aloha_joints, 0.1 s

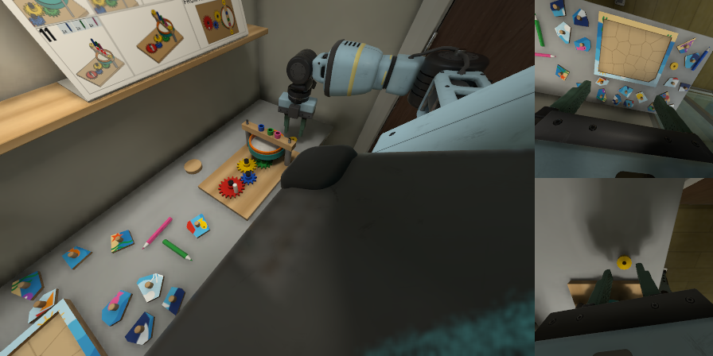R joints 66 87 -42 96 88 -83 -96, 421 -565 814, 0 2 -100, -97 -24 0, 42. L joints 117 46 -61 105 94 -116 60, 490 249 1004, 0 0 -100, 0 100 0, 110. Torso joints 348. Base. Head -55 52. Camera 177 -61 1242, 36 -51 -78, -82 -58 0
[2.046, 0.800, -1.070, 1.838, 1.647, -2.018, 1.043, 1.00, 1.158, 1.510, -0.737, 1.671, 1.533, -1.456, -1.673, 0.38, 0.348, 0.000, 0.000, 0.000, -0.953, 0.902]

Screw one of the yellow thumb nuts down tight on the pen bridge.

[2.046, 0.801, -1.069, 1.838, 1.647, -2.018, 1.043, 1.00, 1.137, 1.514, -0.751, 1.679, 1.502, -1.417, -1.671, 0.38, 0.348, 0.000, 0.000, 0.000, -0.953, 0.902]
